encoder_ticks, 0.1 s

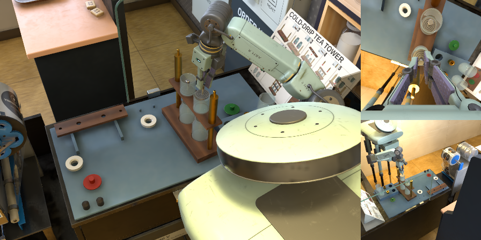R joints 82 112 -54 103 -60 109 23, 602 -152 288, 14 3 -99, 20 -98 0, 12. Torso joints 619. Base. Camera -127 382 1111, 57 -35 -74, -53 -85 0
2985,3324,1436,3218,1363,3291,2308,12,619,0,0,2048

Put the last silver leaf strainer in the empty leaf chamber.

2987,3318,1432,3228,1359,3285,2310,8,619,0,0,2048
